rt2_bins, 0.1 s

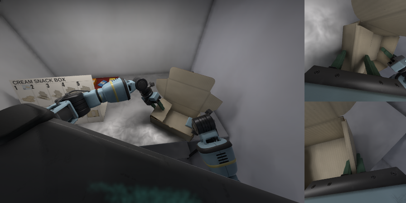R 469 -132 33, 41 -9 -91, -20 -98 0, 9. L 516 104 72, 1 -56 -83, -25 -80 54, 55. Base. Head 18 50. Camera 129 25 603, 61 20 -77, 31 -95 0

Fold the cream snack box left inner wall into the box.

0 128 128 128 128 128 128 239 128 128 122 146 117 131 156 128 128 128 128 128
